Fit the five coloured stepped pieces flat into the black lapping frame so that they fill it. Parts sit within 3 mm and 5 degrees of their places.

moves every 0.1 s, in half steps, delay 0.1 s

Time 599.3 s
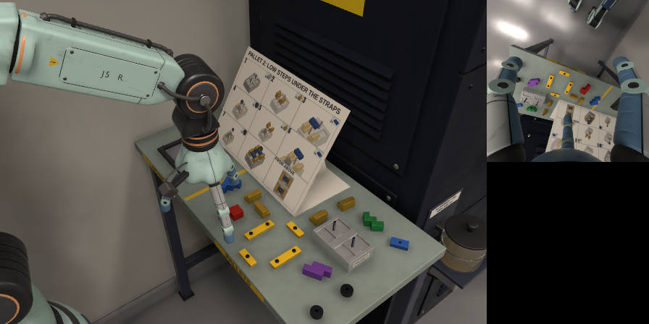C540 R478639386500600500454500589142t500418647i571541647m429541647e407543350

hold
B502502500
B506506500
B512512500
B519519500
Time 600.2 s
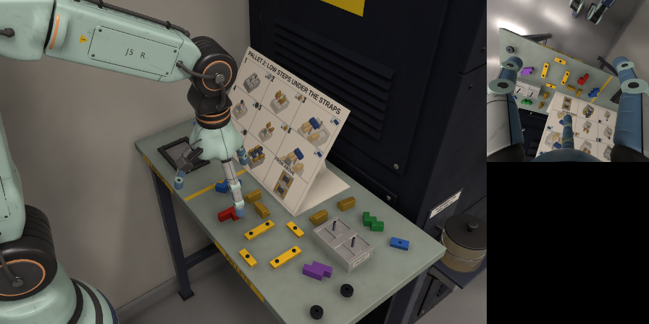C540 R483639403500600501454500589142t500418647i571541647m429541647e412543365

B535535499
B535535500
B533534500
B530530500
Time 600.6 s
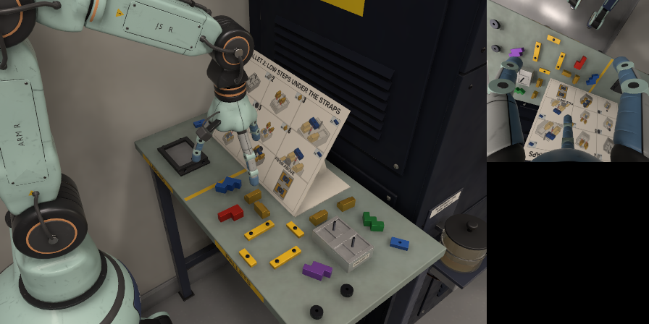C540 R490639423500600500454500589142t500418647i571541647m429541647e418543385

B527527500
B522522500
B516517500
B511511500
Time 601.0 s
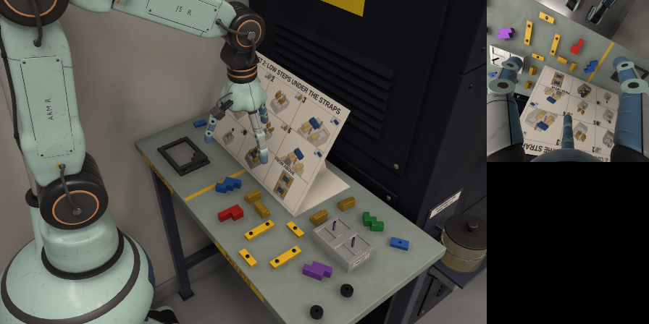C540 R495639438500600500454500589142t500418647i571541647m429541647e423543401

hold
hold
hold
hold
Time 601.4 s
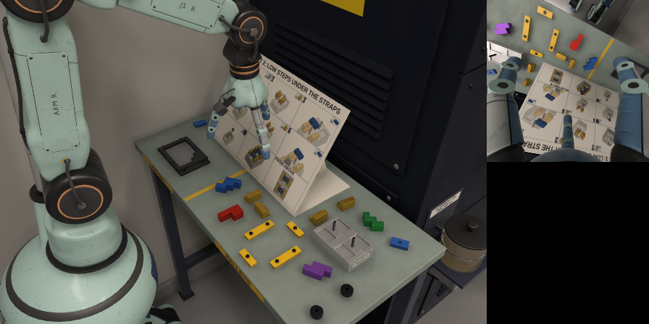C540 R495639440500600500454500589142t500418647i571541647m429541647e425543405

hold
hold
hold
hold
R513508494t500511500i491495500m509495500
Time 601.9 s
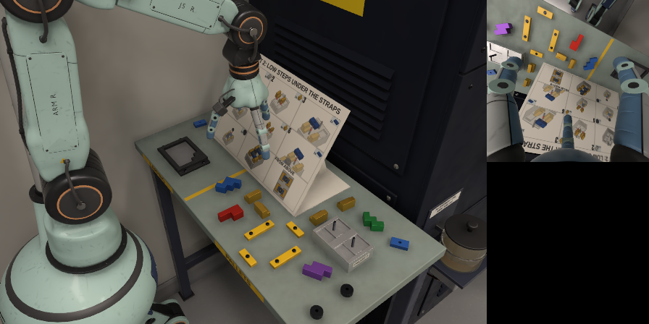C540 R495639440500600500454500589142t500418647i571541647m429541647e425543405

R530516489500502500500t500512500i490494500m510494500
R552528482500510500500t500510499i491495499m509495499
R568538476500516500500t500507499i491495499m509495499
R578544473500518500500t500506500i490495500m510495500
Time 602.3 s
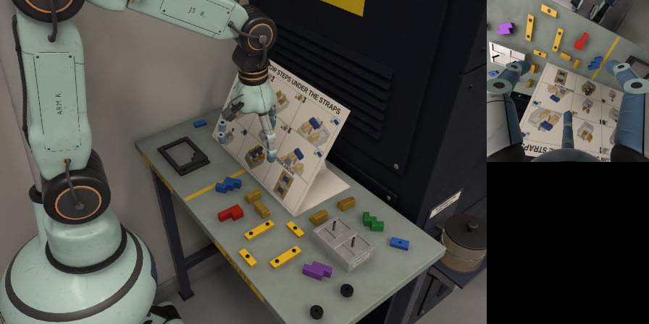C540 R502642438500600501457499590124t500430647i561535647m439535647e430544407

R588548473499520498500t500506500i489494500m511494500
R590550475499522498500t500506500i489494500m511494500
R591550479500524497500t500507500i490494500m510494500
R592550483500524497500t500508500i490494500m510494500
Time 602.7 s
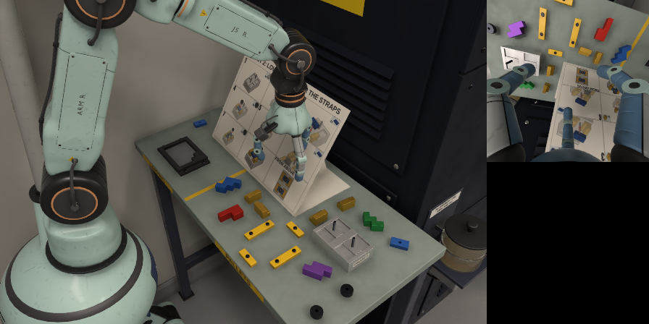C540 R520652432499600500471499596099t500438646i548528647m452528647e447549412

R593550485499522498500t500508500i490494500m510494500
R592550491499522498500t500509500i490494500m510494500
R592550493500522497500t500509500i491495500m509495500
R592552496500522497500t500511500i496497500m504497500
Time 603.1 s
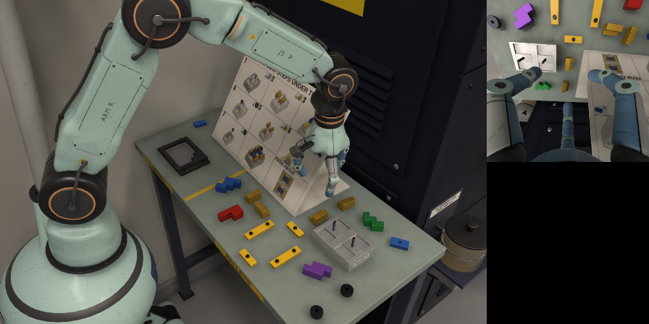C540 R540663429499600500488500599074t500448646i536521647m464521647e466560414

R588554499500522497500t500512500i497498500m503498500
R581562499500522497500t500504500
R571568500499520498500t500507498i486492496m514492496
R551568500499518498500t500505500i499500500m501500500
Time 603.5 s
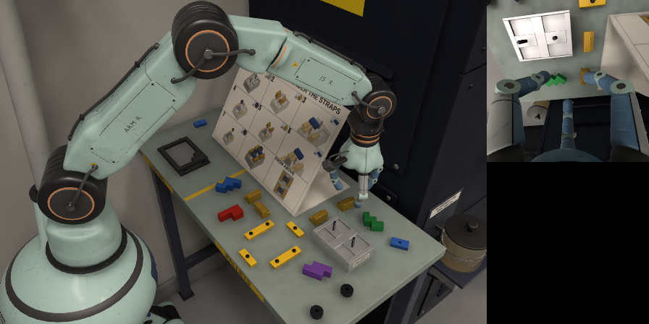C540 R559675429499600501504499600057t500461647i531518647m469518647e483575415

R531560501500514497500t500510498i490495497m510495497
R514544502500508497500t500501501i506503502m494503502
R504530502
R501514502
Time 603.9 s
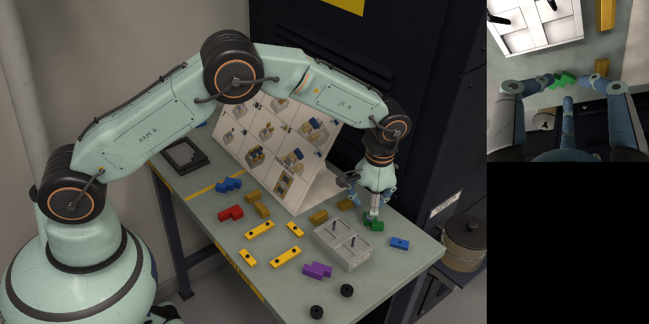C540 R567687428499600500515500599041t500468645i523514645m477514645e491586415

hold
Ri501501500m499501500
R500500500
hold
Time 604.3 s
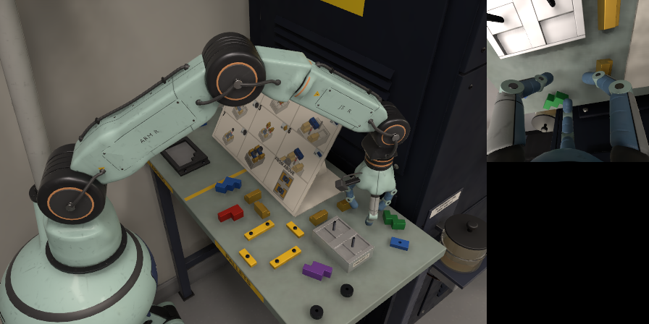C540 R567689429500600500515500599052t500466647i530517647m470517647e492587416

hold
R512498498500506500500
R523496497502514499500
R528496496503522500500
R528496496503530500500
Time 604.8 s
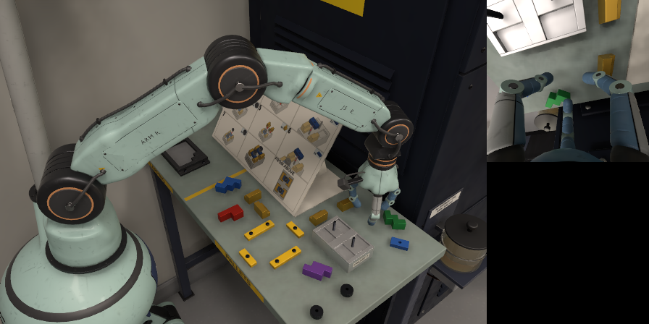C540 R569689428500600501520499598053t500466647i530517647m470517647e493589415

R526496497502534499500
R522496498502536499500
R519498498502538499500
R519498498502538499500
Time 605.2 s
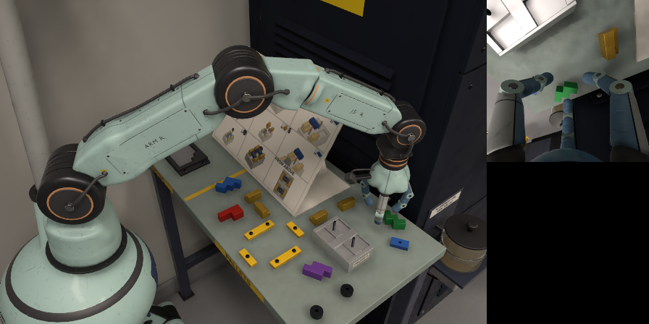C540 R575688428501600502543498590053t500466647i530517647m470517647e496593414

R519498498503538498500
R519498498503536498500
R519498498502536499500
R519498498502536499500
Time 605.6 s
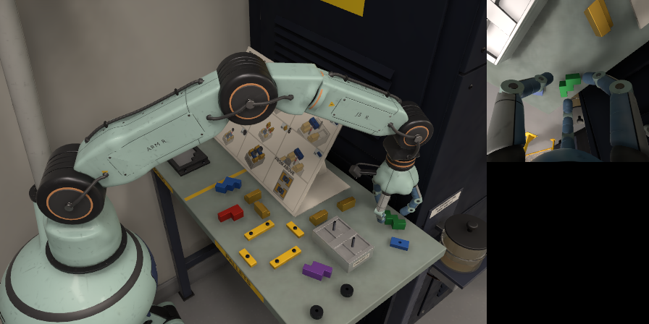C540 R579687427502600503567496574053t500466647i530517647m470517647e497596414

R518498496502532499500
R516500498502526499500
R513506497500516497500
R512508498499508498500
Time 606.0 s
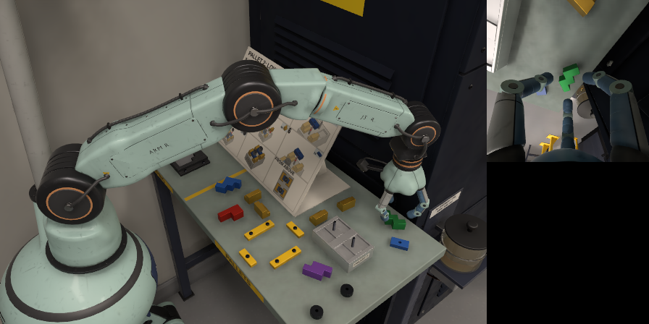C540 R583687427504600504583495556053t500466647i530517647m470517647e499600413

hold
hold
R500500500
hold
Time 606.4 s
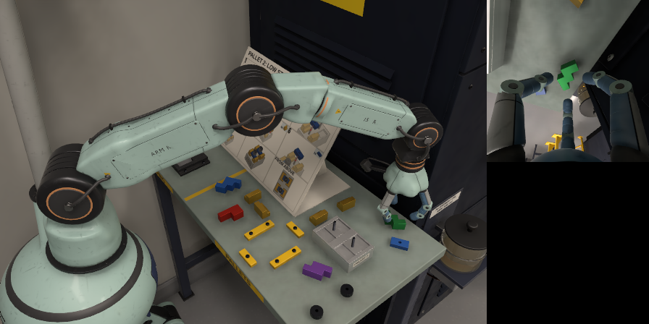C540 R584688427504600503584495553053t500466647i530517647m470517647e500601413

hold
R503510500
R504518502
R504522502
R503520500
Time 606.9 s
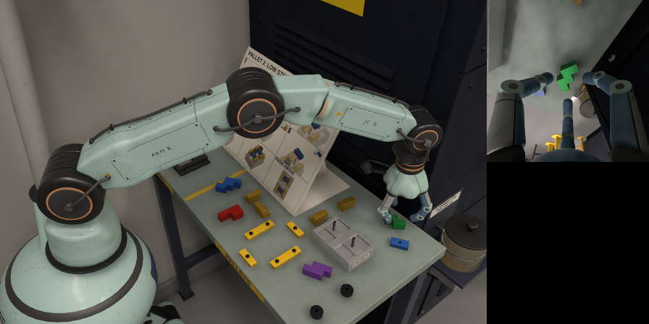C540 R585690427504600503584495553053t500466647i530517647m470517647e500603413

R503520500
R500514500
R500508500
hold
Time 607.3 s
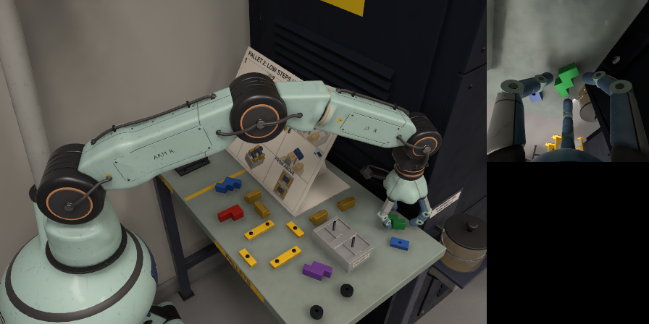C540 R585694427504600503584495553053t500466647i530517647m470517647e501606413

hold
hold
Rt500505500i495497500m505497500
hold
Rt500505500i495497500m505497500
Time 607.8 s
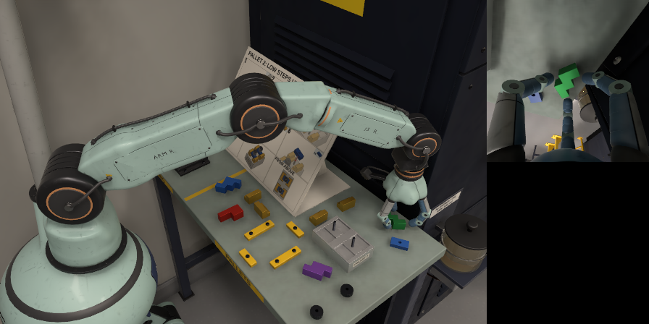C540 R585694427504600503584495553048t500468647i528516647m472516647e501606413

Rt500505500i495497500m505497500
Rt500505500i495497500m505497500
Rt500505500i495497500m505497500
Rt500505500i495497500m505497500
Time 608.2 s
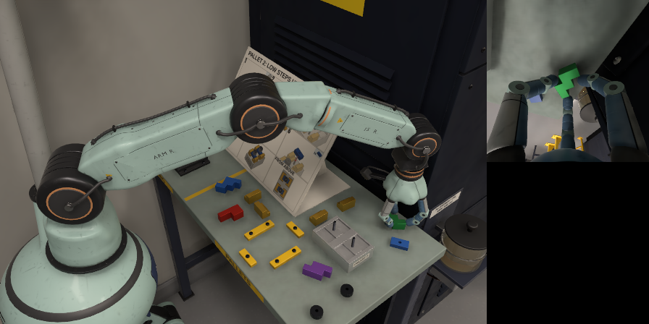C540 R585694427504600503584495553035t500474647i522513647m478513647e501606413

Rt500499500i495497500m501500500
Rt500499500i495497500
Ri495497500m500499499
Ri495497500
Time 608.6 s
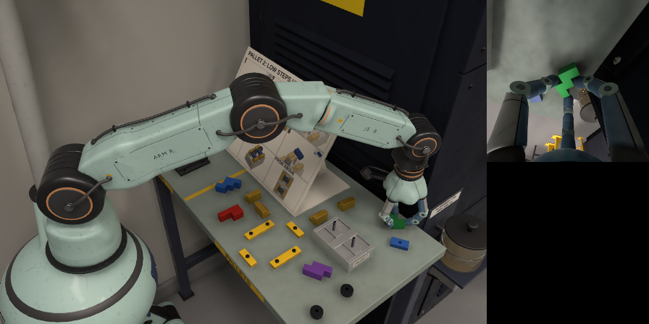C540 R585694427504600503584495553030t500474647i516509647m479513647e501606413

Rt500503499i497498498m504497498
Rt500507498i495497497m509495497
Rt500506498i497498497m508495497
Rt500506498i495498497m508495497
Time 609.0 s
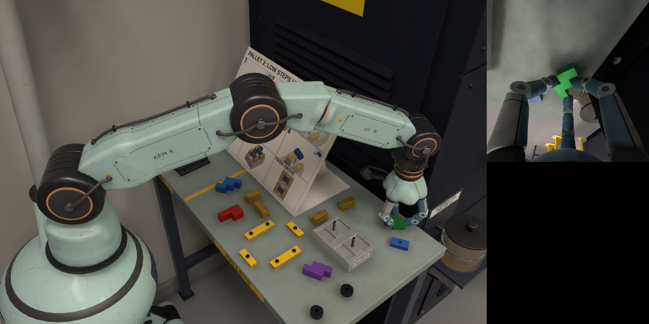C540 R585695427504600503584495553026t500476647i514508646m480512647e501606413

R500492500t500507498i494497497m508494497
R500476500
R500458500500502500500
R497444500500506500500t500506497
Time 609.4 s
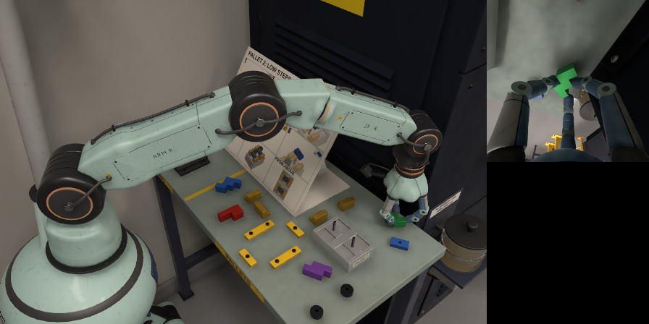C540 R585691427504600503584495553025t500476647i514507646m481513647e501605413

R488436494500508500500t500507497i493497497m508492496
R474430490500510500500t500508496i492497496m509492495
R454434483501512502500t500509497i491496496m510491495
R430446476501514502500
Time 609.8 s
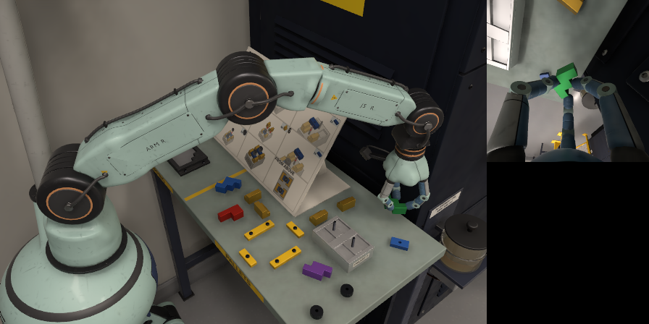C540 R581677425505600503588494547025t500476646i513507646m481512647e497595413

R412464470500514500500t500509497
R403482467500514500500
R397494477500514503500
R396498491500516503500
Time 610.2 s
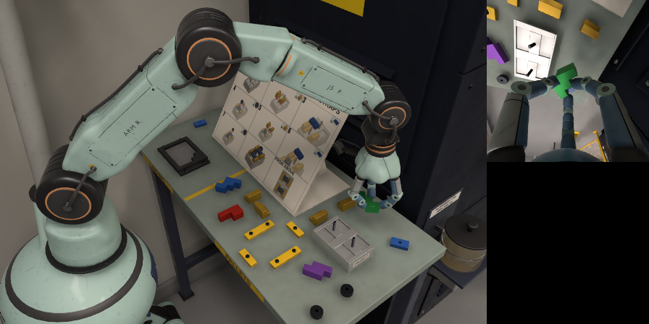C540 R562671419506600503592493538025t500476647i513507646m481512647e483574410

R395498509500516503500
R398498522500514503500
R401498536500514503500
R405498545500514500500
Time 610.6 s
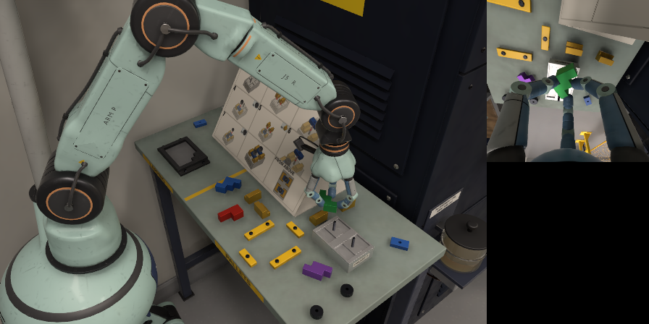C540 R539671422506600502596494527025t500476647i513507646m481512647e468560410

R409498552500514500500
R410498557501514502500
R415500560500514503500t500509496i493497497m510490495
R416500564500516503500
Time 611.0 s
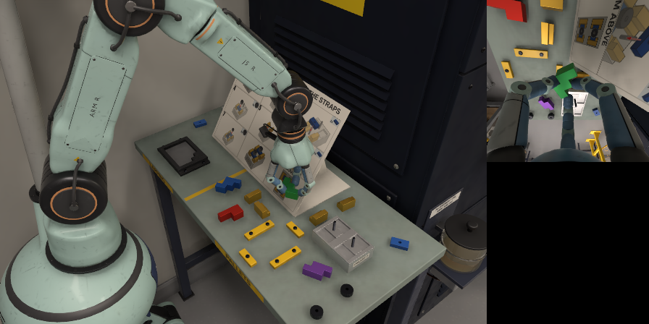C540 R519671433506600502598493516025t500476647i513507646m480512647e455553413

R415498567501516502500
R415498567501514502500
R418498567501514502500
R417498569501514502500
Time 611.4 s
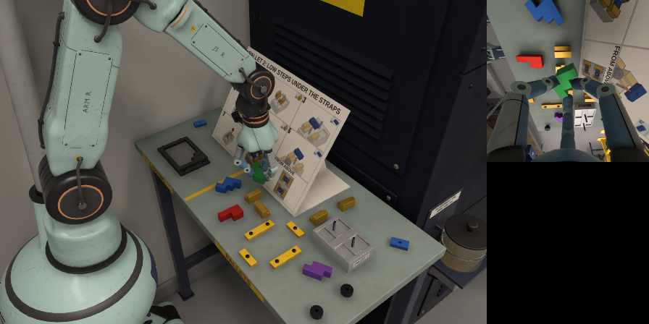C540 R501671447506600501600494505025t500476646i513507646m480512647e445549416

R417500569501514502500
R417500569501516502500
R417500569501516502500
R415500567501514502500
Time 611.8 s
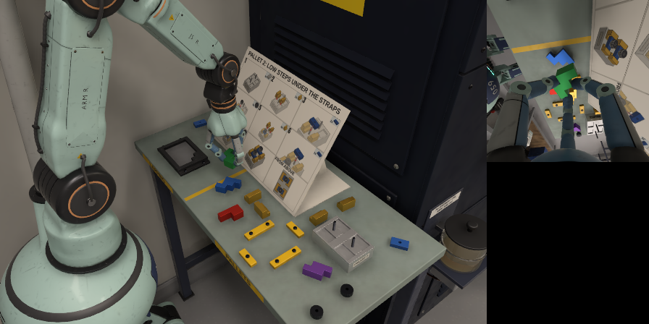C540 R483671462507600500600493493025t500476646i513507646m480512647e438547418

R415498567502514503500
R417498569502514503500
R417504569501516502500i494497497
R418512567501516502500
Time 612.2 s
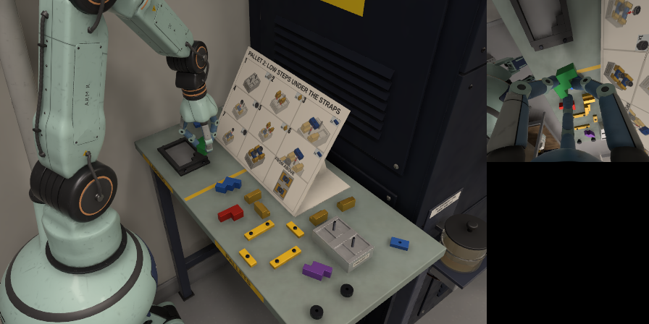C540 R464671476506600500598494482025t500476646i513507646m480512647e434547421

R423526564501514502500
R431546558501514502500
R448560544501514502500
R468566528501510502500i495497497
